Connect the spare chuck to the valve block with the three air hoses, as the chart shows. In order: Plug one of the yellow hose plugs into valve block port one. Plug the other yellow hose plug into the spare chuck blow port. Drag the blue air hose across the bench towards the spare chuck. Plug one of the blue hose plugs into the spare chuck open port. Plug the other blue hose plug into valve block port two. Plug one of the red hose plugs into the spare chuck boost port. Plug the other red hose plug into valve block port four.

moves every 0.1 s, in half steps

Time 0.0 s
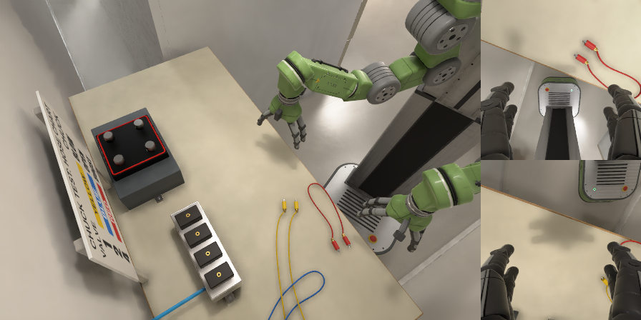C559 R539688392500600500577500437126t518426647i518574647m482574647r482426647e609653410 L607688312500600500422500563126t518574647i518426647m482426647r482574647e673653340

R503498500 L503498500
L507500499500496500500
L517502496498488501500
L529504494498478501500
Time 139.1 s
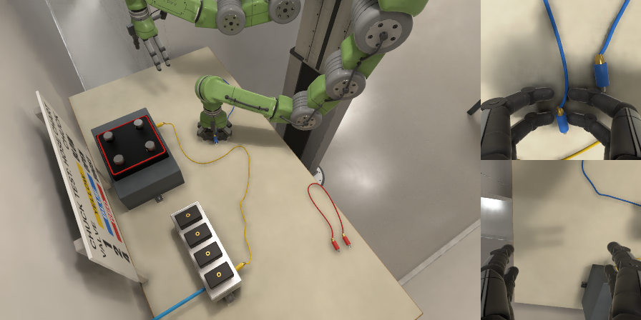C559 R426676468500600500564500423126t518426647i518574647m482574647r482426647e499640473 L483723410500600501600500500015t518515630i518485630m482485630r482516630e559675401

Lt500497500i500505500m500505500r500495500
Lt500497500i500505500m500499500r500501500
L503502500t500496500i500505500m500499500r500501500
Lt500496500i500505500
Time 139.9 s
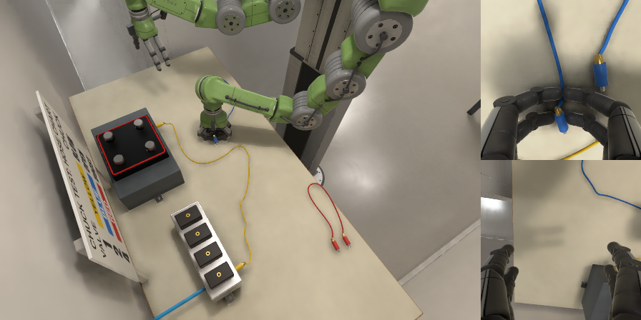C559 R426676468500600500564500423126t518426647i518574647m482574647r482426647e498640473 L483723410500600501600500500000t518509631i518494631m482485631r482515631e559675401

Lt500500499i500501499
L503502500t500498498i500504497m500504498r500496498
Lt500496497i500507496m500506497r500494497
L503500500
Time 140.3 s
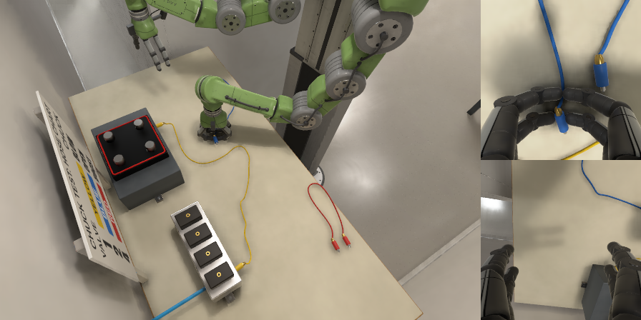C559 R426676468500600500564500423126t518426647i518574647m482574647r482426647e498640473 L483723410500600501600500500000t518509631i518494631m482486630r482514630e559675401

Li500506497
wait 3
L502502499
hold
hold
L503494500
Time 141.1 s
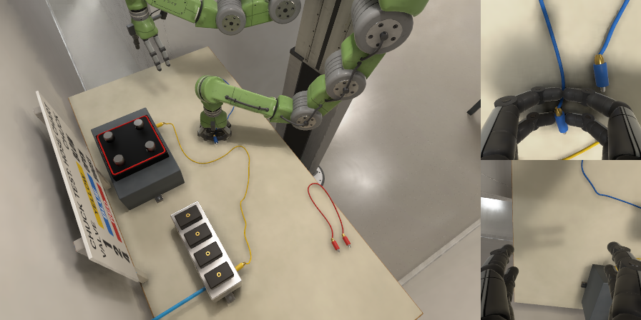C559 R426676468500600500564500423126t518426647i518574647m482574647r482426647e498640473 L483723410500600501600500500000t518509631i518495631m482486630r482513630e559675401

L503486500
L502480499
L502480499
L503482500
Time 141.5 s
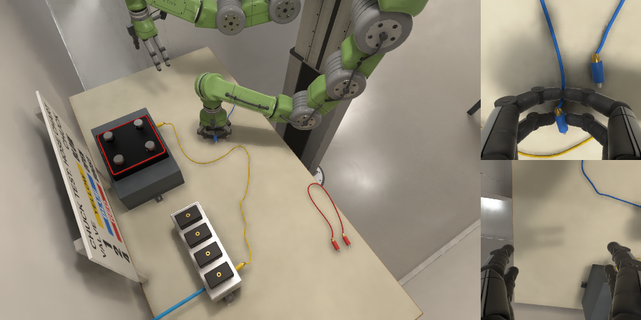C559 R426676468500600500564500423126t518426647i518574647m482574647r482426647e499640473 L483720410500600501600500500000t518509631i518495631m482486630r482513630e558674401

L503482500
L503488500
L503496500
hold
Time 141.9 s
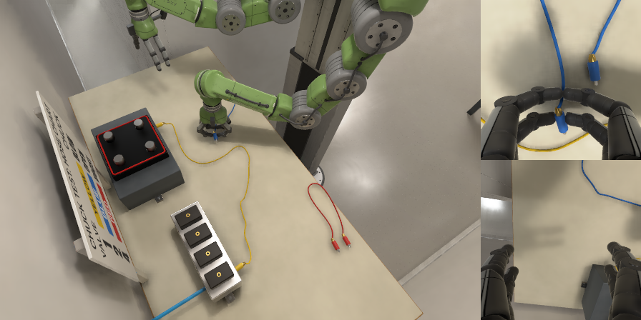C559 R426676468500600500564500423126t518426647i518574647m482574647r482426647e499640473 L483717410500600501600500500000t518509631i518495631m482486630r482513630e558674401

hold
L496492498500508500500t500494496i500509494m500508496r500493496
L490484498499516498500t500493495i500511493m500510495r500490495
L485480497497524500500
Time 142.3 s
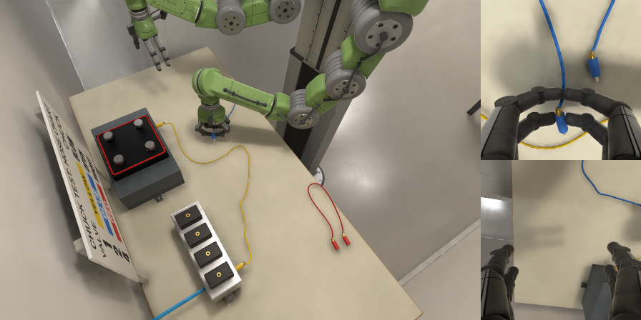C559 R426676468500600500564500423126t518426647i518574647m482574647r482426647e499640473 L482715410501600500600499492000t518509630i518495631m482487630r482513629e556673402

L482476497498530501500
L480478496500534500500t500493496
L479482494500534500500
L480490496500534500500
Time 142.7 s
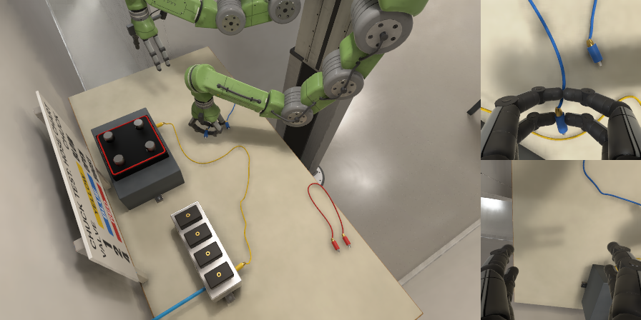C559 R426676468500600500564500423126t518426647i518574647m482574647r482426647e499640473 L477711409501600499595499468000t518509631i518495631m482487630r482512629e551671402

L480494496501534502500
L483496496500534500500
L485498495500532500500
L483498496501532502500
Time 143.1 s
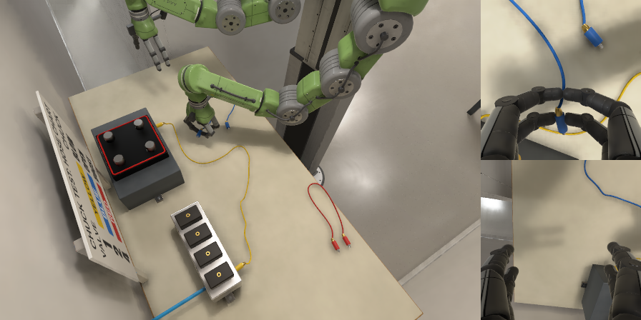C559 R426676468500600500564500423126t518426647i518574647m482574647r482426647e499640473 L472711408501600500584499445000t518509631i518495631m482487630r482512629e547669402

L483500496500534500500
L482500494498534501500
L481498493500534503500
L482498492500534500500
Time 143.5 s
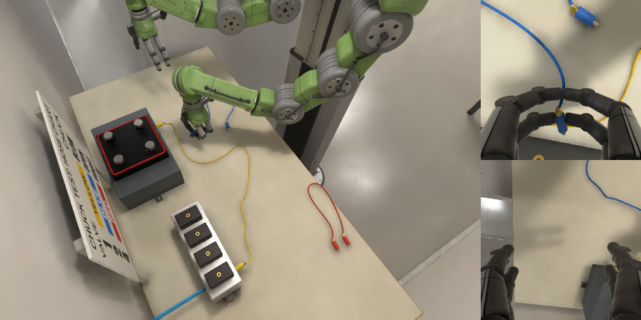C559 R426676468500600500564500423126t518426647i518574647m482574647r482426647e499640473 L468711407500600500567499425000t518509631i518495631m482487630r482512629e543667402

L477498491500534500500
L471500488500534500500
L466500485501532502500
L464502483500526503500
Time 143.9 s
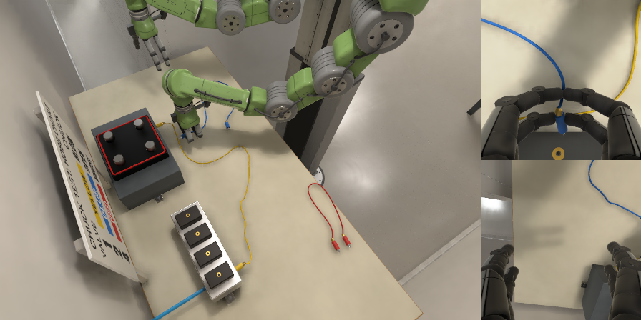C559 R426676468500600500564500423126t518426647i518574647m482574647r482426647e499640473 L460712404501600500547499411000t518509631i518495631m482487630r482512629e537664401

L467506483498518501500
L476506487500512500500
L484504490501508502500
hold
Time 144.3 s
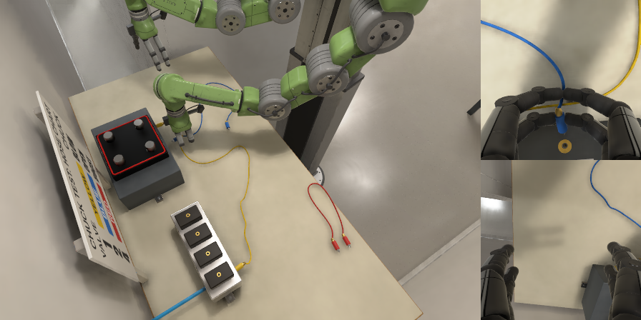C559 R426676468500600500564500423126t518426647i518574647m482574647r482426647e499640473 L455713401501600500539499408000t518509631i518495631m482487630r482512629e532661400

L500498497500502503500
L503498500
hold
hold
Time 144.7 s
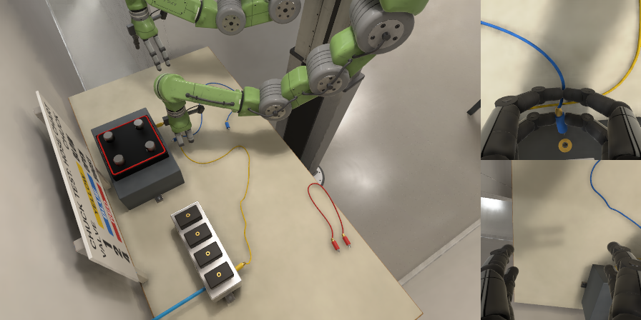C559 R426676468500600500564500423126t518426647i518574647m482574647r482426647e499640473 L455713401500600500538500408000t518509631i518495631m482487630r482512629e532661400

L499498498
L495498497
L493498495
L493498495
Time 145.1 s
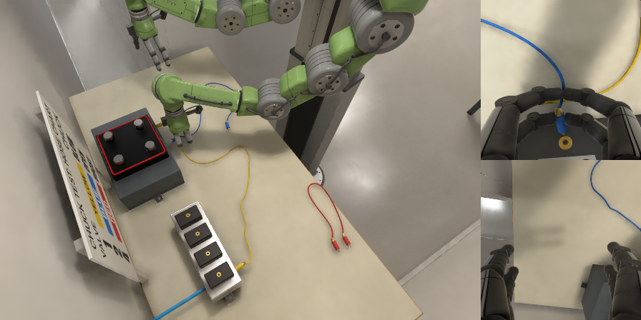C559 R426676468500600500564500423126t518426647i518574647m482574647r482426647e499640473 L453713401500600500538500408000t518509631i518495631m482487630r482512629e531660400

L492498494500500500500
L494498492
L495498494
L496498495
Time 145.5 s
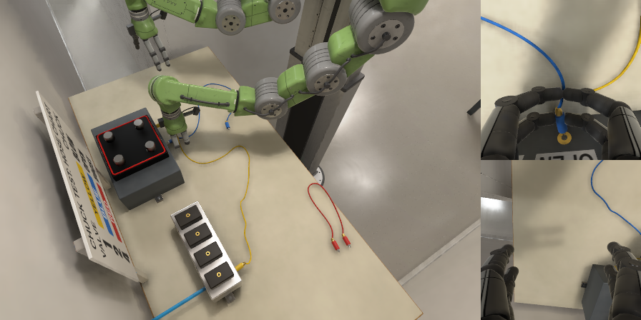C559 R426676468500600500564500423126t518426647i518574647m482574647r482426647e499640473 L451713399500600500538500408000t518509631i518495631m482487630r482512629e529659399

L496498495
L497498497
L499496498
L499498498
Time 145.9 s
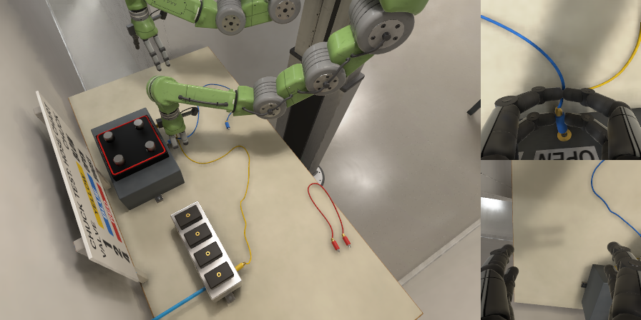C559 R426676468500600500564500423126t518426647i518574647m482574647r482426647e499640473 L450713399500600500538500408000t518509631i518495631m482487630r482512629e528658399

L499498498
L500498497
L500498497
L499498498
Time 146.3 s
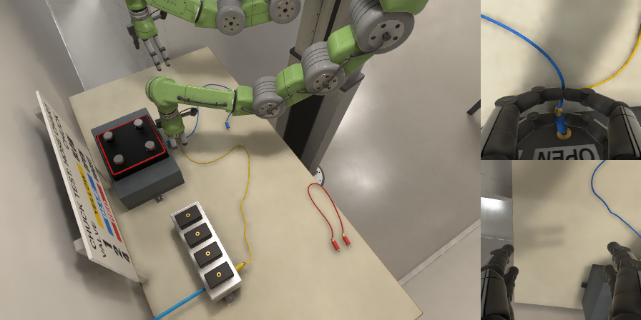C559 R426676468500600500564500423126t518426647i518574647m482574647r482426647e499640473 L449713399500600500538500408000t518509631i518495631m482487630r482512629e527657399

L499498498
hold
L500498497
L499498496
hold
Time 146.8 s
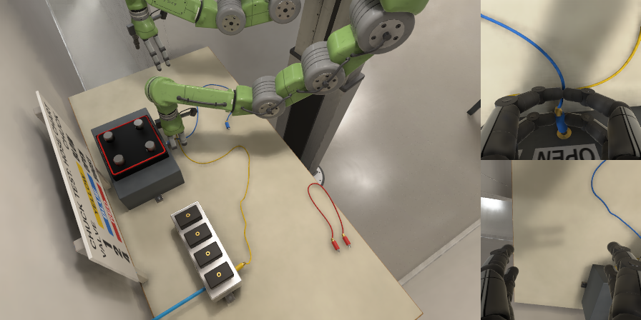C559 R426676468500600500564500423126t518426647i518574647m482574647r482426647e499640473 L449713398500600500538500408000t518509631i518495631m482487630r482512629e527657399

L503498500
L503498500
hold
hold
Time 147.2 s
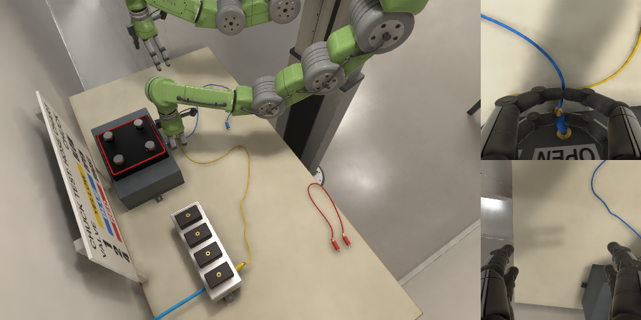C559 R426676468500600500564500423126t518426647i518574647m482574647r482426647e499640473 L449713398500600500538500408000t518509631i518495631m482487630r482512629e527657399

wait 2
Li500510494r500492496
L502498499t500494496i500509494m500508496
L500496497t500494497i500508495r500493497
L500496497500498500500t500495497m500507497r500494497
L500498497500496500500
L500498497500494500500r500494497
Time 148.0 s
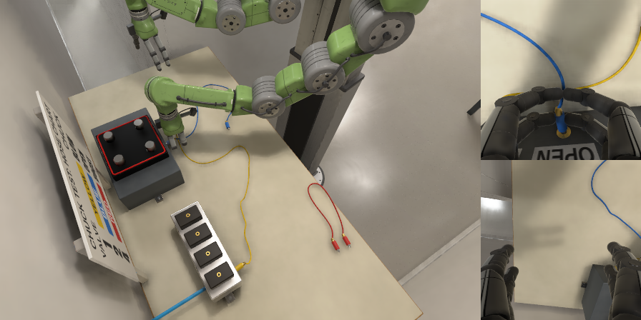C559 R426676468500600500564500423126t518426647i518574647m482574647r482426647e499640473 L449713398500600500539500408000t518509631i518495631m482487630r482512630e527657399

L499498496500494500500i500507496m500507497
L500498494500494500500
L500498494498494501500m500506497r500495498
L500498494498494501500
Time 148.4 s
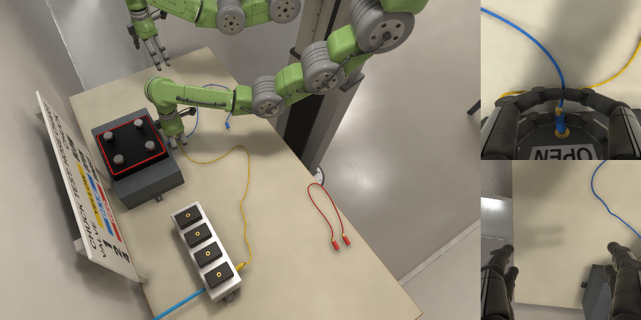C559 R426676468500600500564500423126t518426647i518574647m482574647r482426647e499640473 L449713398500600499543499410000t518509631i518495631m482486630r482512630e527657398

L502498496500494500500
hold
hold
Lt500493496i500510494m500510495r500493496
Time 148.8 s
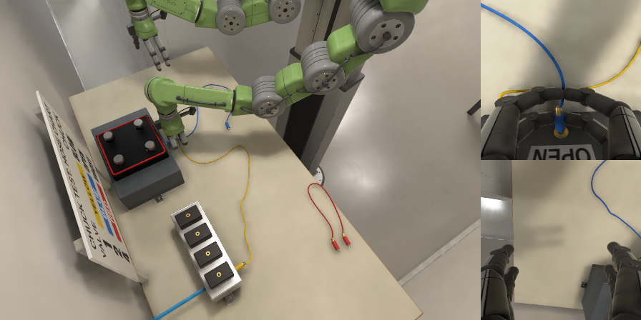C559 R426676468500600500564500423126t518426647i518574647m482574647r482426647e499640473 L449713398501600500545499411000t518509631i518495631m482486630r482511630e527657398

L500498494t500490494i500515490m500515492r500488493
Lt500489493i500516489m500517491r500486492
hold
L500498494t500489493i500516489m500517490r500487492
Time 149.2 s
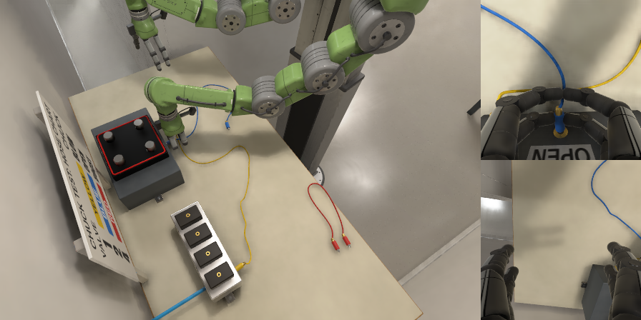C559 R426676468500600500564500423126t518426647i518574647m482574647r482426647e499640473 L449713398501600500545499411000t518508631i518496631m482486630r482510629e526657398

hold
L500500494
hold
L498498494t500488492i500517488
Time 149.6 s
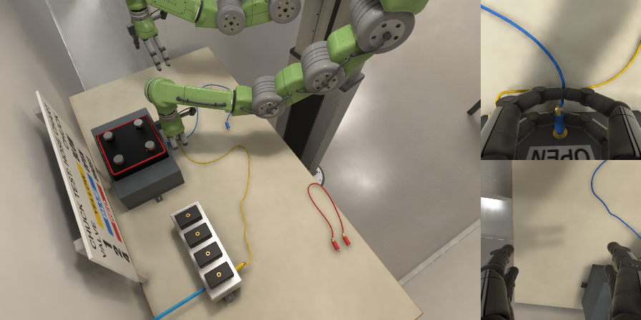C559 R426676468500600500564500423126t518426647i518574647m482574647r482426647e499640473 L449713398501600500545499411000t518508631i518496631m482486630r482510629e527657398

L498498494
L496498493
hold
L496496493
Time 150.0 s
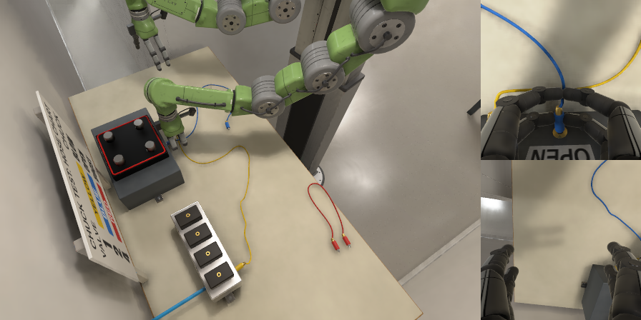C559 R426676468500600500564500423126t518426647i518574647m482574647r482426647e499640473 L449713397501600500545499411000t518508631i518496631m482486630r482510629e526657398

hold
L495496491
hold
L495496491
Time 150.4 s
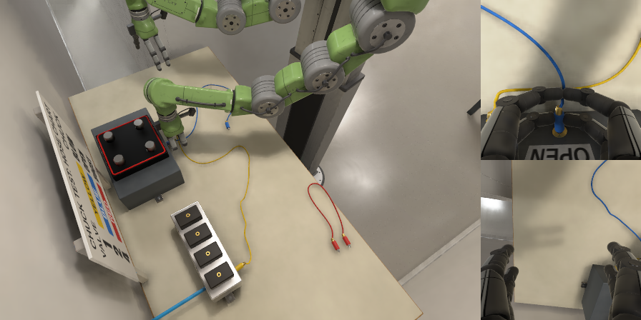C559 R426676468500600500564500423126t518426647i518574647m482574647r482426647e498640473 L449713397501600500545499411000t518508631i518496631m482486630r482510629e526656398

L494496492
hold
L492496491
hold
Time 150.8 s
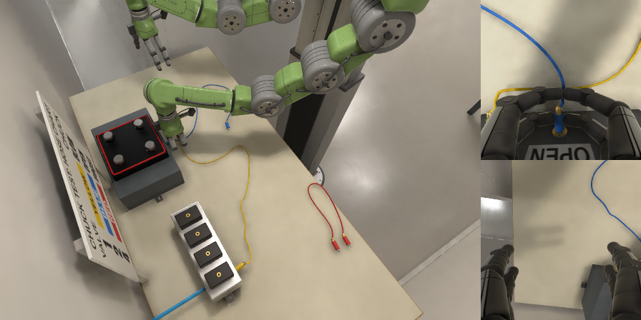C559 R426676468500600500564500423126t518426647i518574647m482574647r482426647e498640473 L449713397501600500545499411000t518508631i518496631m482486630r482510629e526656398

L492496491
L492496491
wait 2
Lt500486490i500520485m500521488r500484490
Li500521484m500521487r500483489
L491496489
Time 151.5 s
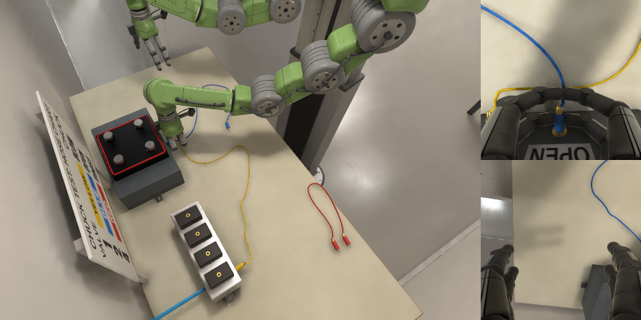C559 R426676468500600500564500423126t518426647i518574647m482574647r482426647e498640473 L448713397501600500545499411000t518508631i518496631m482487630r482510628e525656398

Lt500485489m500521487r500482489
hold
L492496491
L492496491
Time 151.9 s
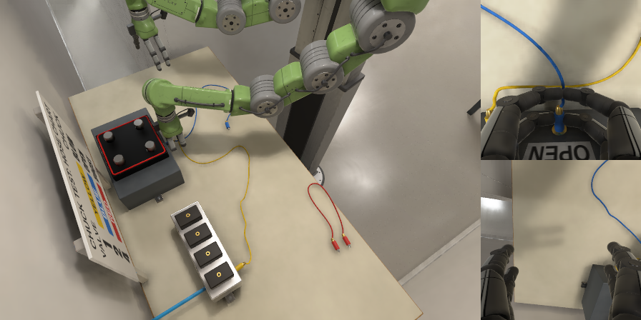C559 R426676468500600500564500423126t518426647i518574647m482574647r482426647e498640473 L448713397501600500545499411000t518508631i518496631m482487630r482510628e525656398

L492496491
L492496491
hold
L491496489
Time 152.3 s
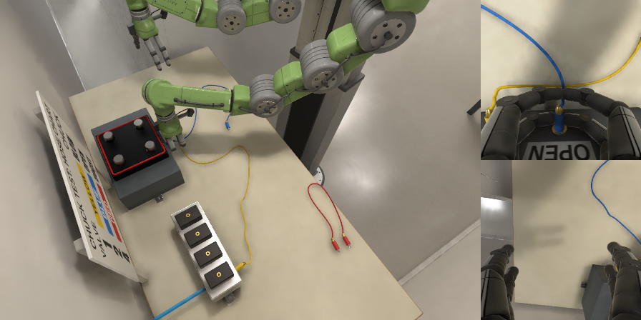C559 R426676468500600500564500423126t518426647i518574647m482574647r482426647e498640473 L448713397501600500545499411000t518508631i518496631m482487630r482510628e525655398

hold
L488496489
hold
hold
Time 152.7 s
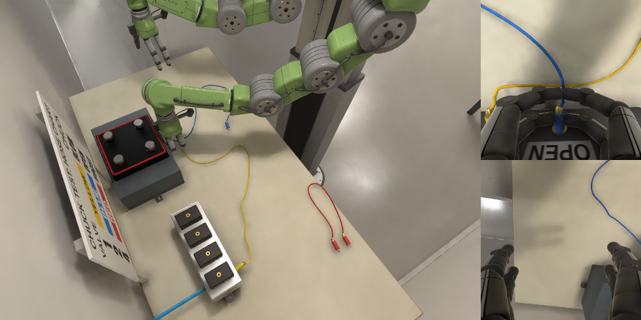C559 R427676468500600500564500423126t518426647i518574647m482574647r482426647e498640473 L447714397501600500546499411000t518508631i518495631m482487630r482510628e524655398

hold
L491496489
L494496492
L498496494
L499496496
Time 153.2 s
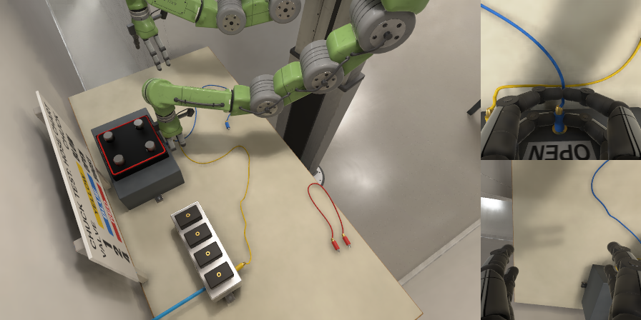C559 R426676468500600500564500423126t518426647i518574647m482574647r482426647e498640473 L448713397501600499546499411000t518508631i518495631m482487630r482510628e525656398

L502496496
L503496497
L504496499
L506496500
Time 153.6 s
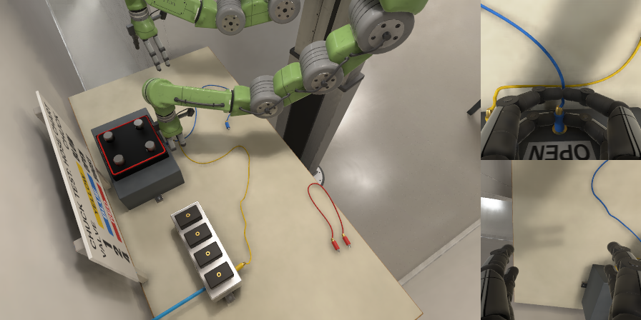C559 R426676468500600500564500423126t518426647i518574647m482574647r482426647e499640473 L448713397501600499546499411000t518508631i518495631m482487630r482510629e525656398

hold
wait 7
L507498499
hold
hold
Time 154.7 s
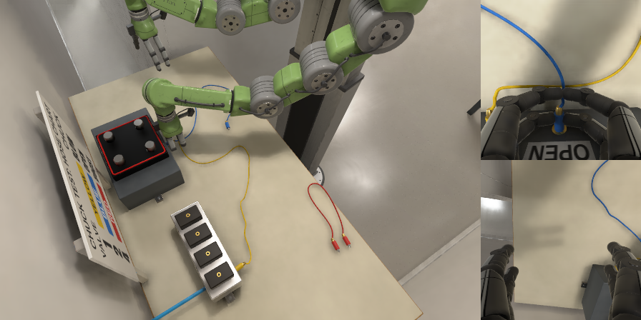C559 R426676468500600500564500423126t518426647i518574647m482574647r482426647e499640473 L448713397501600499545499411000t518508631i518495631m482487630r482510629e526656398

L507498502
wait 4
L506498500t500488491i500518486m500519489r500485491
L504500499t500498496i500504494m500508495r500496497
Lt500511500i500487499m500495500r500509501
Lt500516500i500481500m500490500r500514502
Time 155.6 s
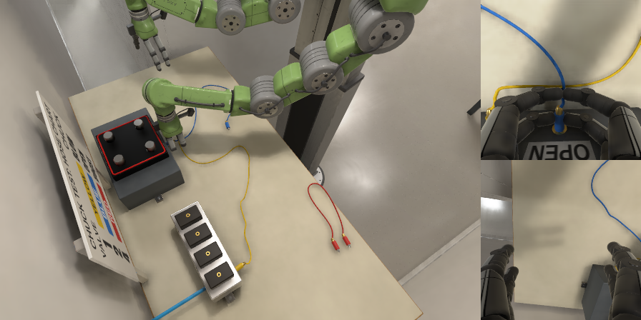C559 R426676468500600500564500423126t518426647i518574647m482574647r482426647e499640473 L448713397501600499546499411000t518510629i518494629m482486630r482511629e526656398

Lt500517501i500479501m500489500r500515502
Lt500508500i500488501m500491500r500509501
L503496500t500502500m500496500r500503500
L504492502t500499500m500500501
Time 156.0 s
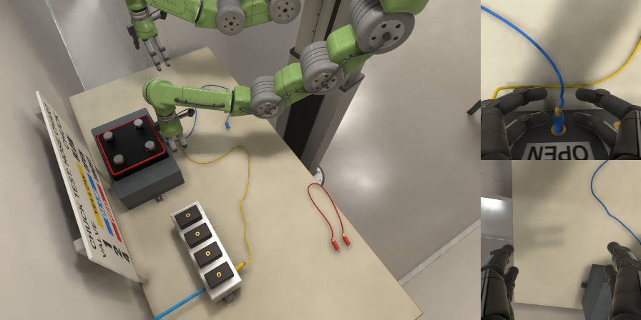C559 R426676468500600500564500423126t518426647i518574647m482574647r482426647e499640473 L448713396501600499546499411034t518525631i518475631m482475630r482525631e526656398

Li500501500m500501500
Lm500501500
hold
L504498499
hold
L503496500
